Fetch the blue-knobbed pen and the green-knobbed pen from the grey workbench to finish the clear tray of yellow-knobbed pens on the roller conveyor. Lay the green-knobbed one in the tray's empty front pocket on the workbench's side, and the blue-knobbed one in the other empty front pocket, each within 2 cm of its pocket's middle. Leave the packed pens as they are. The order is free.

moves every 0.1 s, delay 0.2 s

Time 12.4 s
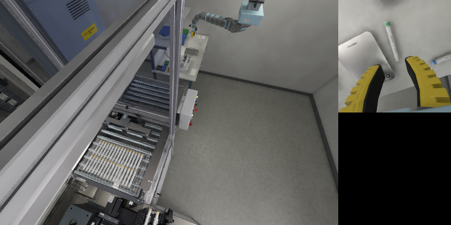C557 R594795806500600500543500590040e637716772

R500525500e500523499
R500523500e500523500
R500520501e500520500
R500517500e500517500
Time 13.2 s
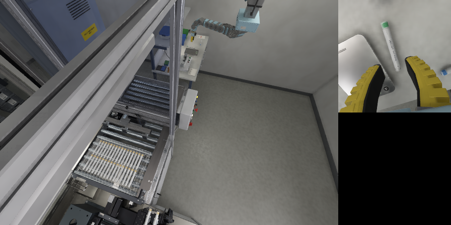C557 R594814806500600500543500590040e637734772

R500509499e500509500
R499507500e500507500
R500510500e501511501
R500509500e501512501
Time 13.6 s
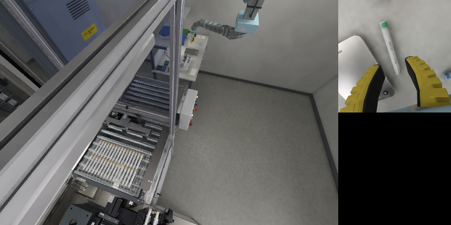C557 R594818806500600500543500590040e637738772

Re500505501
R500500501
hold
hold
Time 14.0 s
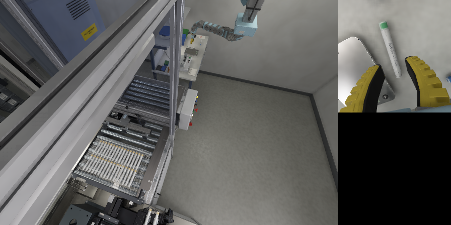C557 R594821806500600500543500590040e637742772

hold
R500505499
R499511499500499500500
R498518498
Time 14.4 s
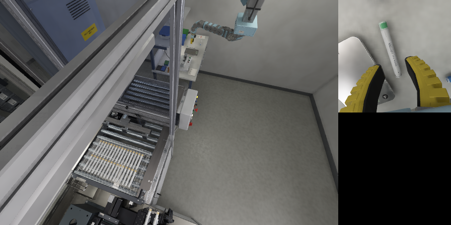C557 R594821806500600500543500590040e637742772

R496521498
R496523497501500500500
R496521498
R498517499
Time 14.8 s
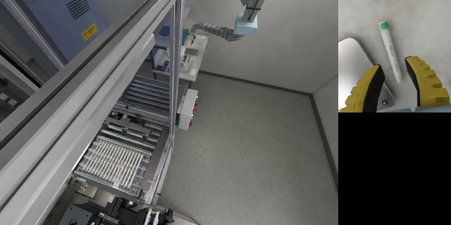C557 R593828806500600499543501590040e635747771

R498512499
R499506500
R499502500
hold
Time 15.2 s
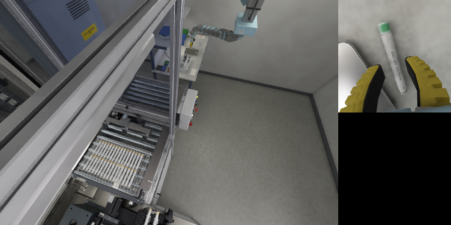C557 R592836805500600500543500590040e633753769

hold
hold
R500501500
R501503500
R500503500
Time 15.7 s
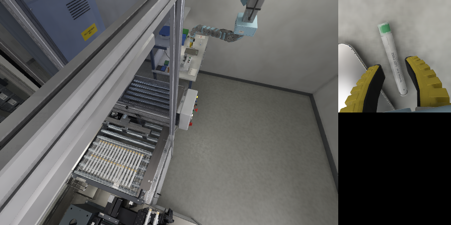C557 R592836805500600500543500590040e633753769

R500503500
R500503500
R501503501
R500503501
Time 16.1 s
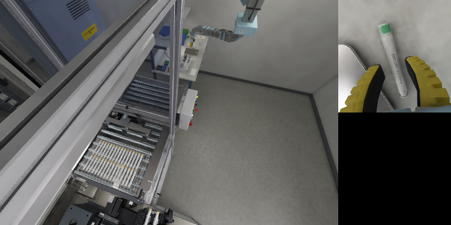C557 R592838805500600500543500590040e633754768

R499503500
R501503499
R500503499
R500503500
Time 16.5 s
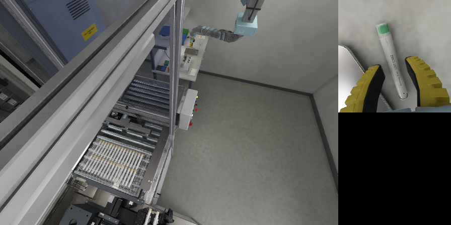C557 R592839805500600500543500590040e632755768

R500503500
R501503500
R500503500
R499502500
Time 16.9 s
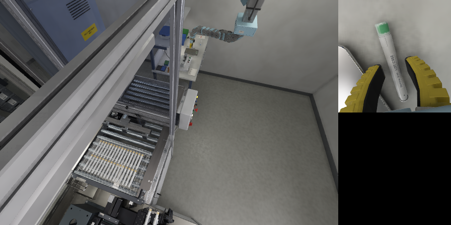C557 R592840805500600500543500590040e632756768

R499502500
R500503500
R499503500
R500503501
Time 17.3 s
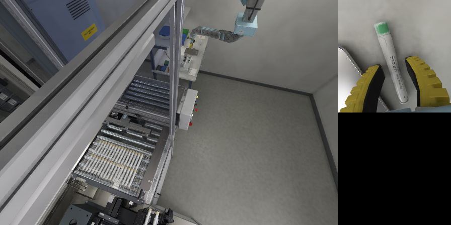C557 R592841805500600500543500590040e632757768

Re492495498
hold
R500500500e502505500
hold
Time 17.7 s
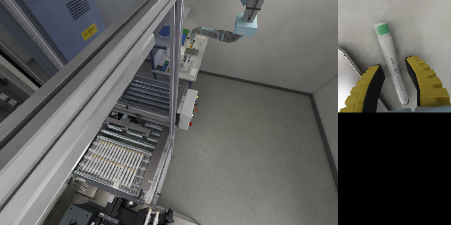C557 R592842805500600500543500590040e629756767

hold
hold
hold
hold
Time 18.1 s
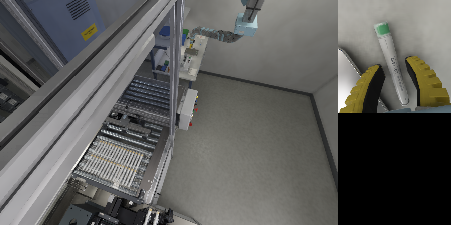C557 R592842805500600500543500590040e630758766

R500499500e498504498
R500498500500500500470e497507495
Re497505497
hold
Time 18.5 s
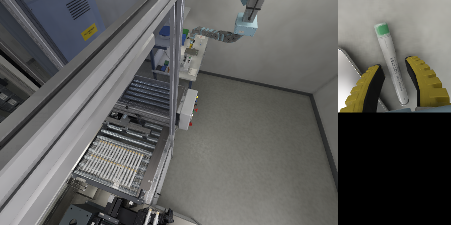C557 R592842805500600500543500590040e630758766

R500499501
hold
hold
hold
